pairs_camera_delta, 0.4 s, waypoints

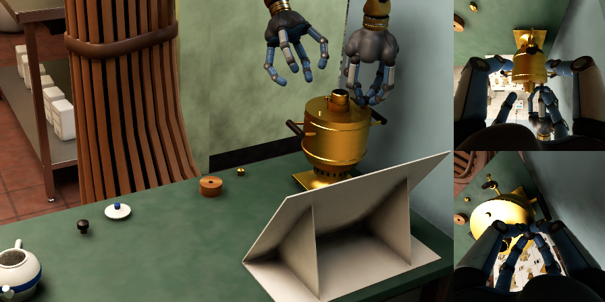R 347 -136 1586, -2 88 48, 63 39 -67, 19, tips 0 -18 178, 18 -3 178, 5 21 178, -22 4 178. L 204 -217 1730, 28 93 -26, 43 12 89, 95, tips 0 57 179, 57 0 178, 0 -57 179, -57 0 179. Base. Camera 908, 3 -88 -48

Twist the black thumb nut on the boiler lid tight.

R: position x=+0 y=+0 z=+1 rotation rx=+0.1 ry=+0.7 rz=+0.4 grip=+4 thumb thumb_x=+0 thumb_y=-2 thumb_z=+0 index index_x=+2 index_y=+1 index_z=+0 middle middle_x=+0 middle_y=+2 middle_z=+0 ring ring_x=-2 ring_y=+0 ring_z=+0 | L: position x=+0 y=+0 z=+0 thumb thumb_x=+0 thumb_y=+0 thumb_z=+0 index index_x=+0 index_y=+0 index_z=+0 middle middle_x=+0 middle_y=-1 middle_z=+0 ring ring_x=+0 ring_y=+0 ring_z=+0
